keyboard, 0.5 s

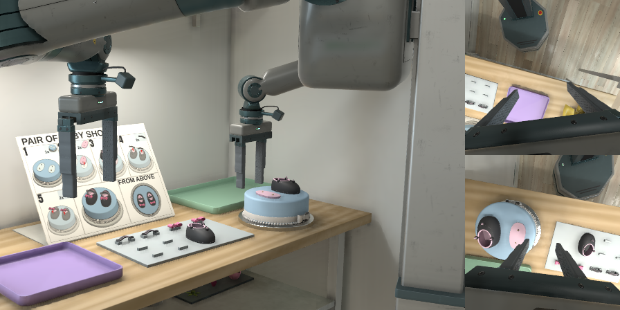R 57 413 1768, 0 100 1, -67 0 -75, 70. L -259 283 1182, 0 100 0, -33 0 -94, 128. Base. Camera 549, 0 19 98, 100 -2 0

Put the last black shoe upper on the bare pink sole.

R> a77 f30 s78 e3 x3
